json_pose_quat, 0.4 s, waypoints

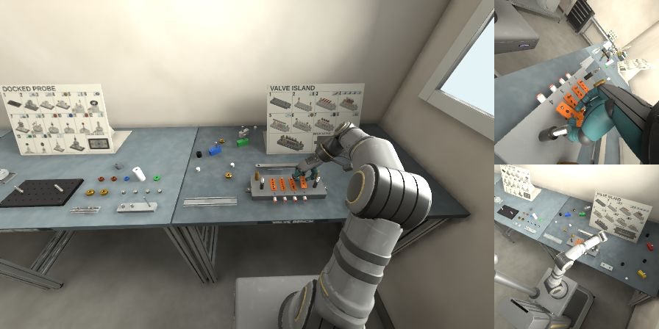R 453 -61 45, 0 0 -100, -5 100 0, 8, tips 15 24 91, 15 52 92, 5 37 56. Base. Camera 22 156 551, 72 -2 -69, -3 -100 0
{"arm": {"position": [0.453, -0.061, 0.045], "rotation": [0.001, 0.024, -1.000, 0.001], "gripper": 0.008, "thumb": [0.015, 0.024, 0.091], "index": [0.015, 0.052, 0.092], "middle": [0.005, 0.037, 0.056]}, "base": [0.000, 0.000, 0.000]}

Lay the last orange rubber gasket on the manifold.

{"arm": {"position": [0.455, -0.059, 0.042], "gripper": 0.004, "thumb": [0.015, 0.026, 0.090], "index": [0.016, 0.048, 0.090], "middle": [0.005, 0.037, 0.057]}}
